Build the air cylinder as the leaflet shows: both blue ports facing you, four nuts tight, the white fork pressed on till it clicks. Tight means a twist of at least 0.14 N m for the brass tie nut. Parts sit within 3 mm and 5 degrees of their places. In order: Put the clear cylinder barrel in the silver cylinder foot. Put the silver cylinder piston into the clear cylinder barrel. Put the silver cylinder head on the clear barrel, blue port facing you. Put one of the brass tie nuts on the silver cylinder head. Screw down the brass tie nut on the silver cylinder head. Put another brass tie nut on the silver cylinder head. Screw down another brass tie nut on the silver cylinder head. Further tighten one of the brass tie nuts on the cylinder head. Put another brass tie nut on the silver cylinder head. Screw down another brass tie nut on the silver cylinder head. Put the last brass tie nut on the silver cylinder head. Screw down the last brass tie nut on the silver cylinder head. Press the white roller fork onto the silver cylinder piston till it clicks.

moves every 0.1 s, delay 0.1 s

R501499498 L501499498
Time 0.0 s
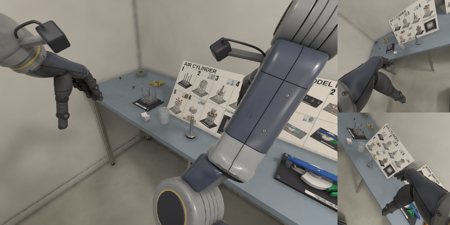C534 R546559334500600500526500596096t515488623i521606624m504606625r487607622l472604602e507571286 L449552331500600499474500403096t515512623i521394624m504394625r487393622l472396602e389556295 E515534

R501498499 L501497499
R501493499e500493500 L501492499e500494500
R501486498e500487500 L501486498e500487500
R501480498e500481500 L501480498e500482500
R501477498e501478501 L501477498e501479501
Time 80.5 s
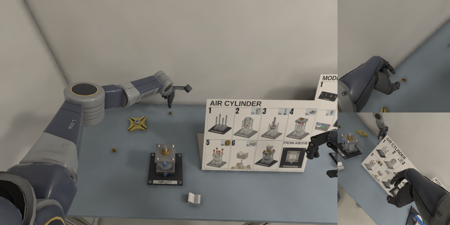C545 R593594300500600500475500597034t515522625i523571625m506571625r490541566l479539560e621591218 L501647412500600499486499401015t515474624i515433625m506457574r490460566l479461560e446573329 E515545

L499512503500490500500
hold
hold
L499499498
hold
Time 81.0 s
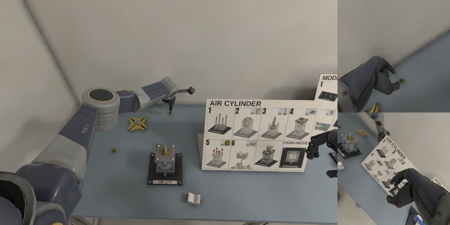C545 R593594300500600500475500597034t515522625i523571625m506571625r490541566l479539560e621591218 L501653414500600500502500400015t515474624i515433625m506457574r490460566l479461560e453576329 E515545

hold
hold
L499499498
hold
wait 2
L499512498e508505498
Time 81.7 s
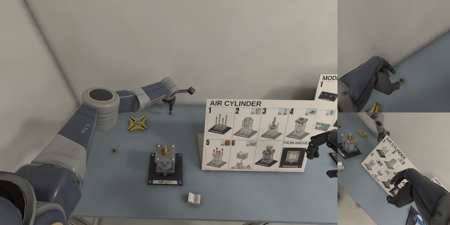C545 R593594300500600500475500597034t515522625i523571625m506571625r490541566l479539560e621591218 L501653414500600500502500400015t515474624i515433625m506457574r490460566l479461560e453576329 E515545

L498523498
L498524498
L498518498
L499510498
hold
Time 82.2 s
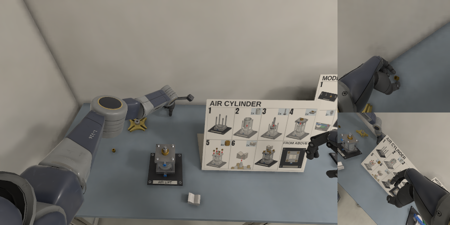C545 R593595300500600500475500597034t515522625i523571625m506571625r490541566l479539560e620591218 L501663413500600499501499400015t515474624i515433625m506457574r490460566l479461560e457582327 E515545

hold
hold
Lt500495500i500505500
hold
Li500506500
Lt500496500i500506500
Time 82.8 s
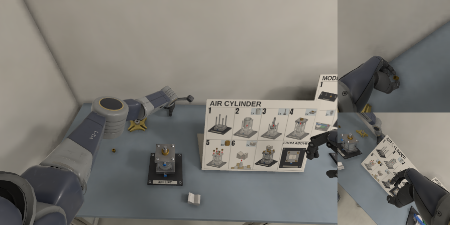C545 R593595300500600500475500597034t515522625i523571625m506571625r490541566l479539560e620591218 L501663413500600500501500400008t515470624i515437626m506457574r490460566l479461560e458582327 E515545

Li501506500
Lt500497500i501506500
Lt500497500i501506500
Lt500498500i500504499
Lt501492498i501508497m500500498r500500498l500500498
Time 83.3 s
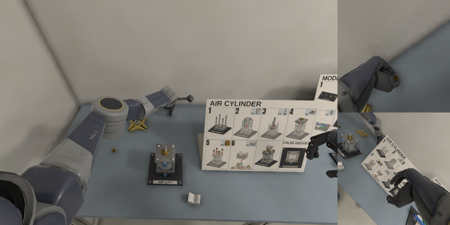C545 R593595300500600500475500597034t515522625i523571625m506571625r490541566l479539560e620591218 L501663413500600500501500400004t515468625i516443627m506457574r490460566l479461560e458582327 E515545

Lt501487495i502513494m500500497r500500497l501500497
Lt501485495m500500497
Lt501485495i502514495m500500497r500500497l501499497
Lm500500497r500500497
Lm500500497l500500498
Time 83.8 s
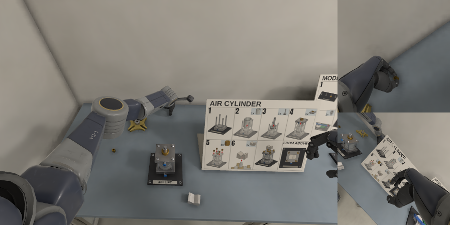C545 R593595300500600500475500597034t515522625i523571625m506571625r490541566l479539560e620591218 L501663413500600500501500400002t515467624i516444625m506456570r490460562l479461556e458582327 E515545

Lm500500497r500500497l500500498
L499498499
L499495499t503485496m500500497r500499497l500499498
L499491498
L498487498
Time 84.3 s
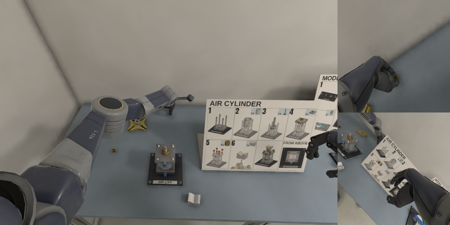C545 R593595300500600500475500597034t515522625i523571625m506571625r490541566l479539560e620591218 L501662413500600500501500400002t515467624i516444626m506456566r490460559l479460553e458582327 E515545

L498485499m500500497r500499498l500499498
L498484499
L499486499
Lm500499499r499499499
L499498498
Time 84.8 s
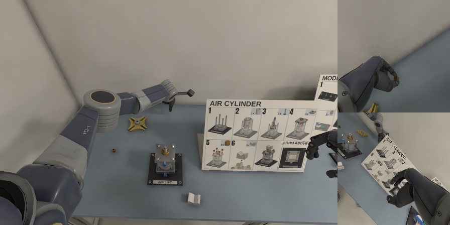C545 R593595300500600500475500597034t515522625i523571625m506571625r490541566l479539560e620591218 L501655413500600500502500400002t515466624i516444626m506456563r490458556l478459551e454578329 E515545

hold
hold
L498488494
L497477486500499500500e482480504
L495473474500497500500e473473503
L493476462500496500500e468473500
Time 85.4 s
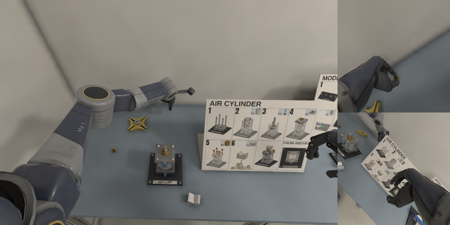C545 R593595300500600500475500597034t515522625i523571625m506571625r490541566l479539560e620591218 L500651411500600500502500400002t515466624i516444626m506455563r490458556l478459551e449573329 E515545

L491481455500496500500e469476498
L490485452499496500500e472479497
L491488451499496500500e476484495
L491488451499496500500e478485494
L492487452499496500500e482484494
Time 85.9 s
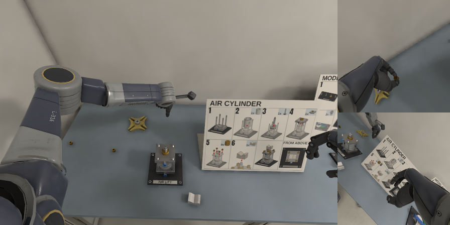C545 R593595300500600500475500597034t515522625i523571625m506571625r490541566l479539560e621591218 L496641388500600501509501400002t515466624i516444626m506455563r490458556l478459551e432560328 E515545

L491485452499496500500e484486494
L492482453499496500500e486485494
L492479454499495500500e491484495
L492479454499495500500e493486495
L492480455499496500500e494488495
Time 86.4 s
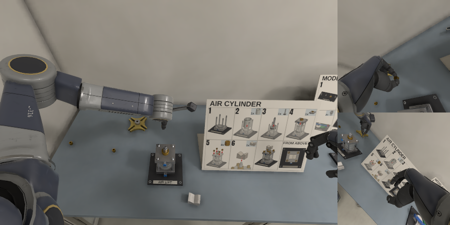C545 R593595300500600500475500597034t515522625i523571625m506571625r490541566l479539560e621591218 L492632362500600501517501402002t515466624i516444626m506455563r490458556l478459551e424552325 E515545

L493486458499497500500e496491496
L494494463499497500500e500495499
L496506478
L499516492
L500513498
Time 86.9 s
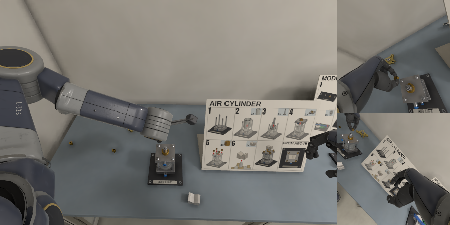C545 R593595301500600500475500597034t515522625i523571625m506571625r490541566l479539560e621591219 L489627343500600501523500403002t516466624i516444626m506455563r490458556l478459551e422548324 E515545

hold
L499500499
hold
hold
L499503499
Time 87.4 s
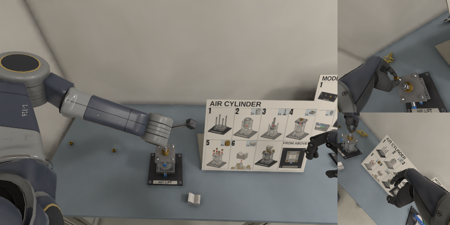C545 R593595300500600500475500597034t515522625i523571625m506571625r490541566l479539560e621591218 L489631343500600500523500403002t516466624i516444626m506455563r490458556l478459551e422551324 E515545

L499506499
L499507499
L499505499
L499504499
L499504499
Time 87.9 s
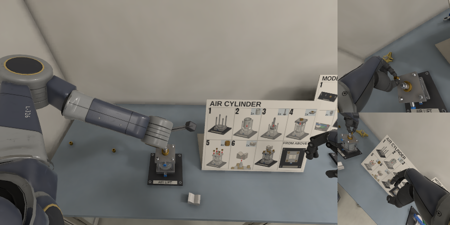C545 R593595300500600500475500597034t515522625i523571625m506571625r490541566l479539560e621591218 L489633343500600500523500403002t516466624i516444626m506455563r490458556l478459551e423552325 E515545

hold
hold
hold
Lt501482493i503518492r500499500
Lt503472487i506529485m500500501r500499501l500500501e496515499
Lt504466483i507534480r500499500e489534498
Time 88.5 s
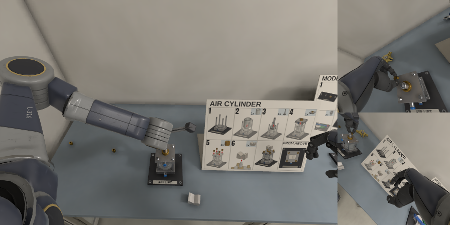C545 R593595300500600500475500597034t515522625i523571625m506571625r490541566l479539560e620591218 L489634343500600500523500403002t515466624i516444626m506455563r490458556l478459551e423553325 E515545

Lt504465483i507534480e487544494
Lt505466483l500500499e490545492
Li507534480m500500499e493545490
Le495547487
Le499544486
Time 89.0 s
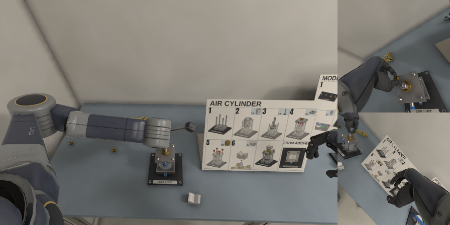C545 R593595300500600500475500597034t515522625i523571625m506571625r490541566l479539560e621591218 L489634343500600500523500403001t515465624i516444625m507455563r490457556l478459551e417574321 E515545

Le502542485
Le504541483
Le507540481
Le510538480
Le512536480
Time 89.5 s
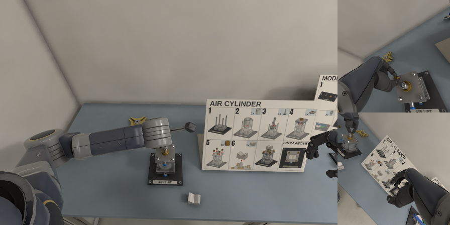C545 R593595300500600500475500597034t515522625i523571625m506571625r490541566l479539560e621591218 L489634343500600500523500403001t515465624i516444625m507455563r490457556l478459551e418598312 E515545

Le514533480
Le516531479
Le518529478
Le519527478
L499500499501508500500e507518479
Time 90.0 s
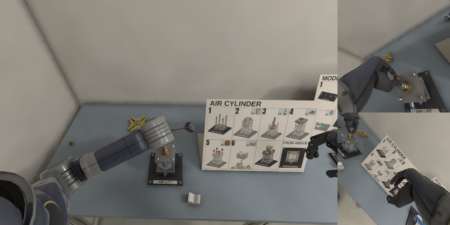C545 R593595300500600500475500597034t515522625i523571625m506571625r490541566l479539560e621591218 L489634343500600499523499403001t514465624i516444625m507455563r490457556l478459551e425616301 E515545

L499500499501523500500
L499500500500537500500
L500500500500547500500
L500500499500552500500e463486487
L500500499500553500500t507465483i507534481
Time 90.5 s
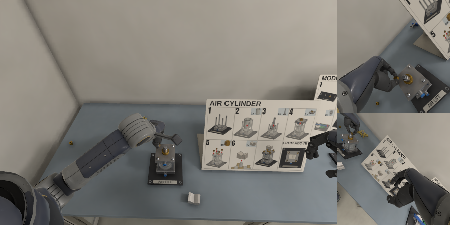C545 R593595301500600500475500597034t515522625i523571625m506571625r490541566l479539560e621591219 L489634343499600500463500407001t514465624i516444625m507455563r490457556l478459551e418620290 E515545

L500501499499553500500
L500500499499553499500
L500500499499552499500
L500501498500550499500
L499500498500546499500
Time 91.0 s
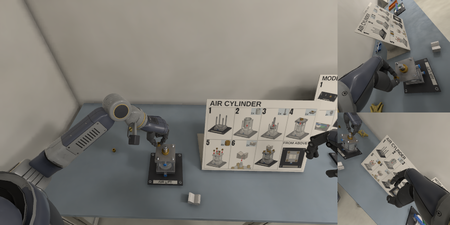C545 R593595301500600500475500597034t515522625i523571625m506571625r490541566l479539560e621591219 L489634343499600500402499479001t517466624i516444626m507455563r490457556l478459551e406607294 E515545

L499500498499540500500
L500500498499527500500
L500500499499512500500
hold
L499500498t502465483
